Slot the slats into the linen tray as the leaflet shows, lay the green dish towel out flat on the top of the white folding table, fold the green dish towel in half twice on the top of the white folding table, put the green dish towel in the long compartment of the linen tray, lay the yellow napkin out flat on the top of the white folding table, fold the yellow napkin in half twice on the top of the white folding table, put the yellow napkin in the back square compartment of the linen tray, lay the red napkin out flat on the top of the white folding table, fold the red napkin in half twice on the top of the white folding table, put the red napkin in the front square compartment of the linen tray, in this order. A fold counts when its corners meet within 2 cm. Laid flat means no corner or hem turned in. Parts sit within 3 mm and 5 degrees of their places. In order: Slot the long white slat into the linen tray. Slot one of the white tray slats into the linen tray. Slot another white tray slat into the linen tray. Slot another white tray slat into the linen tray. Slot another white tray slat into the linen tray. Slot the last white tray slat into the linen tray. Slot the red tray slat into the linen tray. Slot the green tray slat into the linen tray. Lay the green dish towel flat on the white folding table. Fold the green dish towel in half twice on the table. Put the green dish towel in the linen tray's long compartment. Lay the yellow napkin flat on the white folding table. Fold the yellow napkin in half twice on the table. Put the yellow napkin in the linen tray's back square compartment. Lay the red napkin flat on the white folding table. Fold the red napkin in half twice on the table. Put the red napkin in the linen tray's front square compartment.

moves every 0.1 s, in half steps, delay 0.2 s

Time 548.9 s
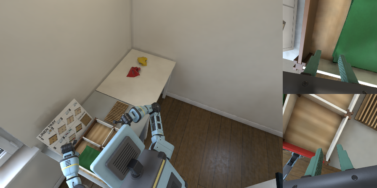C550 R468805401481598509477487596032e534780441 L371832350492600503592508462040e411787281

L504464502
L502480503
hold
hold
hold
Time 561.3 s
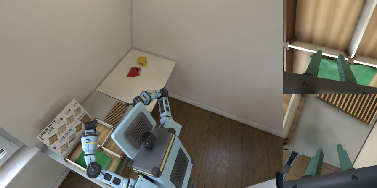C550 R491805448481598509477487596032e557780487 L409818390497600501592503460035e430781317

B499465499
B499464499
B500463500
B500462500
B500462500
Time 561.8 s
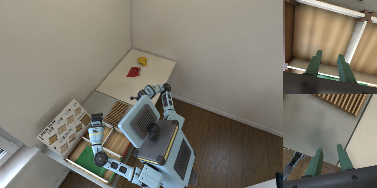C550 R500805465481598509477487597032e566780505 L418818408497600501592503460035e439781335

B500462500
B500461500
B500461500
B500460500
B500460500
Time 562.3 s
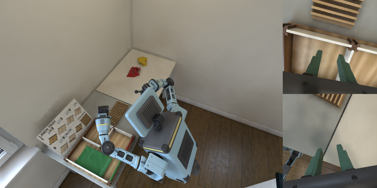C550 R509805485481598509477487597032e575780524 L427818428497600501592503460035e448781355

B499460499
B499460499
B500460500
B500460500
B500460500
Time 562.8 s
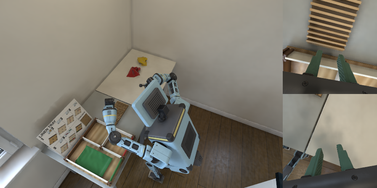C550 R519805505481598509478487597032e585780544 L437818448497600501591503460035e458781375

B500460500
B500460500
B500460500
B500460500
B499461499
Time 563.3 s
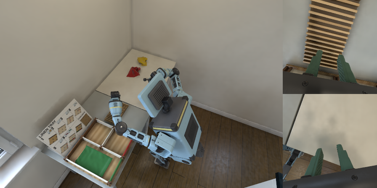C550 R529805525481598509478487597032e595780564 L447818468497600501591503460035e468781395

B499461499
B500462500
B500462500
B500463500
B500463500
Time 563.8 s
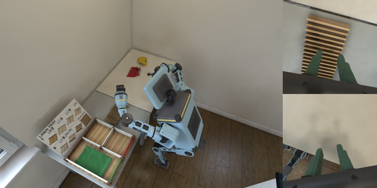C550 R539805544481598509478487597032e605780584 L457818488497600501591503460035e478781414

B500464500
B500465500
B500466500
B500467500
B500468499
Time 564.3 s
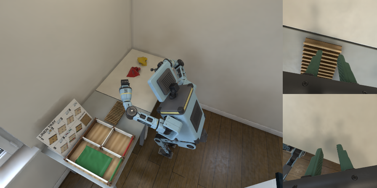C550 R547805562481598509478487597032e614780601 L465818506497600501591503460035e486781432

B499468499
B499469500
B500470500
B500472500
B500473500
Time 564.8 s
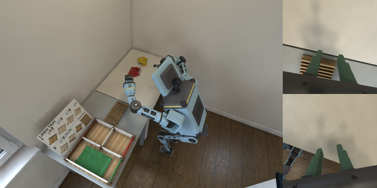C550 R556805578481598509478487597032e622780617 L474818521497600501591503459035e494781448

B500474500
B500475500
B500477500
B500478500
B500479500
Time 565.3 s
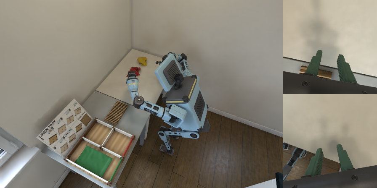C550 R562805591481598509478487597032e628780630 L480818534497600501591503459035e500781461

B500480500
B500482500
B500483500
B500485500
B500486500
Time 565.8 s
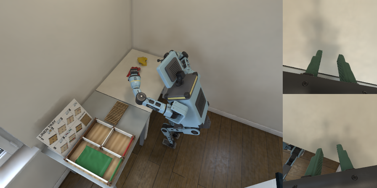C550 R566805600481598509478487597032e633780639 L484818544497600501591503459035e505781470

B500488499
B500489499
B500490500
B500492501
B500494500
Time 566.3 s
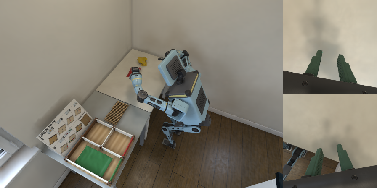C550 R569805606481598509478487597032e636780645 L487818550497600501591503459035e508781477

B500496500
B500497500
hold
hold
hold
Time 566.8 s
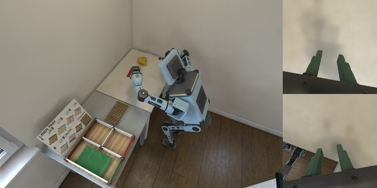C550 R570805608481598509478487597032e637780647 L488818552497600501591503459035e509781478

R495502519504494502500 L503496489506504506500
R491504540506488506500 L508494479509508511505
R486504559508480509500 L510490473511512515500
R481506574512474512500 L512488472514514515500
R478508585514472515500 L511486468515512517500
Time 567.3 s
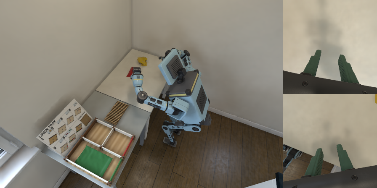C550 R568805616476597511470482594032e641782648 L490817548490599507588512455040e507781470

R475508589515470514500 L514488464516512519500
R475506591515470514500 L514486464516514519500
R475506591516470516500 L512486465515514517500
R476508590516470516500 L513488467515514517500
R474510587515470514504 L516488468515514517504
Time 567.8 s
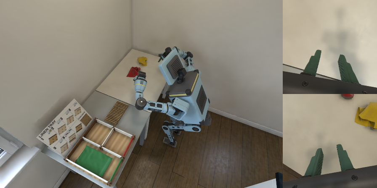C550 R561807641460591514449465578032e653788648 L493813538474594523578535447040e504782451

R471514582520474514500 L515488466515514517500
R470518575523478512500 L515486466515514517500
R470522571523478512500 L516486468515514517500
R469524569523478512500e507504500 L514486469516514519500
R469526567524480514500 L513484467516516519500
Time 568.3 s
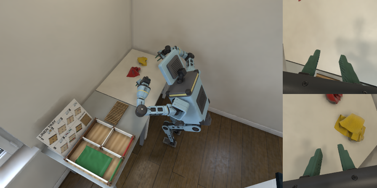C550 R553812663446582518437446556036e656791647 L498810529463584541562555444044e506784434

R468526565524480514500 L514484464515514517500
R468528565525480511500 L514486464515514517500
R472526563522482510500 L514488469514514515500
R478520550517486509500 L512490472513510514500
R482514533513490506500 L510490478511508510500
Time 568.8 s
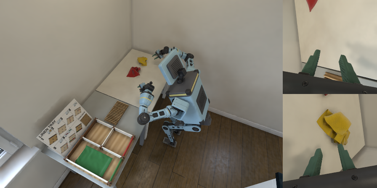C550 R545819681433571524435429529036e655793648 L502805520456570557544572446044e512788415

R489508518507494505500 L505494488506506506500
hold
R498500501
hold
hold
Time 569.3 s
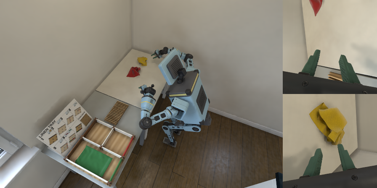C550 R543821686430567524437426522036e654794648 L503804517455564562538577448044e515789409

hold
R488510500504492500500
R475522501510484501500
R465532500514478501500 L500500500
R460536498516472500503
R458538499517472502500
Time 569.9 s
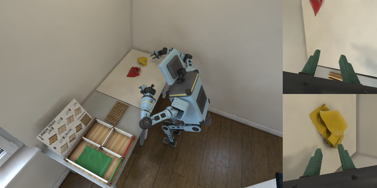C550 R538825686427565521435424510036e650796648 L503804517455564562538576448044e515789409

R458538499517472502496
R460534498517472502500
R462530499515474503500
R469524499510482501500e467508499
R475514501507490500500
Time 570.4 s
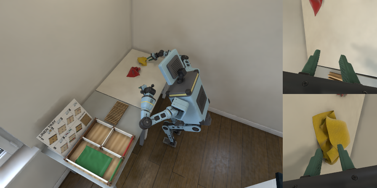C550 R526835685422562510438424481034e640801648 L503804517455564562538576448044e515789409

R478508501
R478508501
R477506504500500500500
R476504502
R476504502
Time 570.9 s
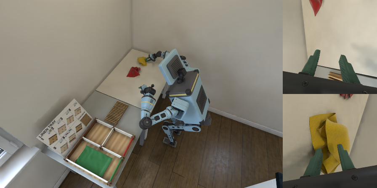C550 R520838686421561509439425475034e633802647 L503804517455564562538576448044e516789409

R479502503
R488500503
hold
hold
hold
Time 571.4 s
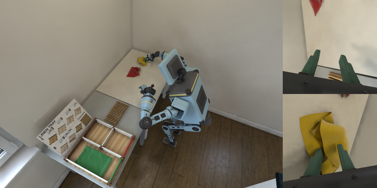C550 R515838686421561509439425475034e628803647 L503804517455564562538577448044e516789409

hold
hold
R501500502
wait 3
R497500499500500500491
R496500500500500500484
hold
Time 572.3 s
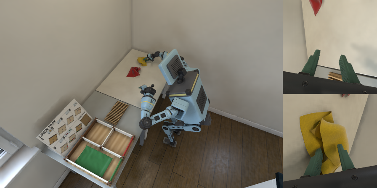C550 R515838686421561509439425475031e628803647 L503804517455564562538577448044e516789409

R498498501
R498498501500500500491
hold
hold
R500500500500500500495
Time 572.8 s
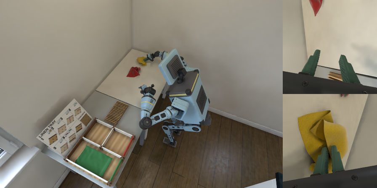C550 R515838686421561509439425475009e627803646 L503804517455564562538577448044e516789409

R499500498500500500495
hold
hold
R498500501
hold
hold
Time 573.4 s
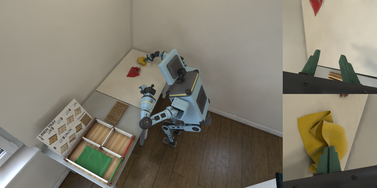C550 R514838686421561509439425475002e626803646 L503804517455564562538577448044e516789409

hold
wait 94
R502486496497506502500
R505472493490512503500
R507460492487514505500
R508454490485516506500
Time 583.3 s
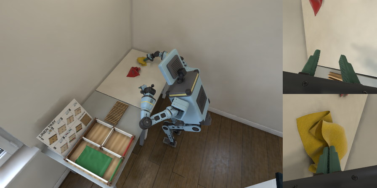C550 R515836686421561510439424479002e628802647 L503804517455564562538576448044e516789409

R508450490485518506500e522474506
R507454489484518505500
R508460490487516505500
R507468492489512504500
R504482495
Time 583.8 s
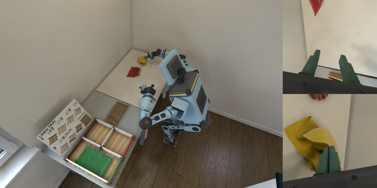C550 R517824683420558514441419500002e634797648 L503804517455564562538576448044e515789409

R501494497498502501500
hold
hold
hold
R503484498
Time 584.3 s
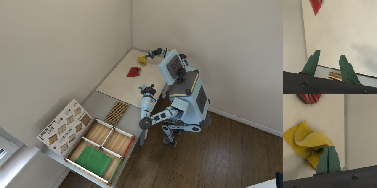C550 R518820682420557516443418506002e635796648 L503804517455564562538577448044e515789409

R510466494499502503500
R516446491499504503500
R517436490499504503500
R519432489499504505500
R521432488499504505500
